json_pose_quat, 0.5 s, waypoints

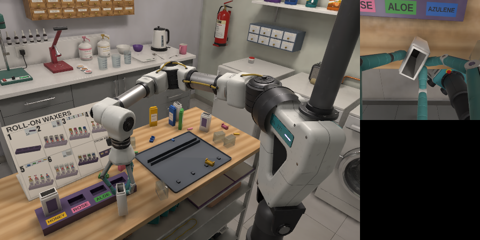R 474 -185 115, 0 1 -100, -100 -9 0, 24, tips 0 -32 199, 9 9 196, -5 9 196. Base. Camera 395 517 811, -13 -86 -49, -99 11 6
{"arm": {"position": [0.474, -0.185, 0.115], "rotation": [0.002, -0.739, 0.673, 0.002], "gripper": 0.024, "thumb": [0.000, -0.032, 0.199], "index": [0.009, 0.009, 0.196], "middle": [-0.005, 0.009, 0.196]}, "base": [0.000, 0.000, 0.000]}

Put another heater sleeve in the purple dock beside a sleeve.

{"arm": {"position": [0.503, -0.196, 0.165], "rotation": [0.000, -0.645, 0.764, -0.001], "gripper": 0.009, "thumb": [0.000, 0.001, 0.189], "index": [0.011, -0.013, 0.192], "middle": [-0.005, -0.017, 0.190]}}
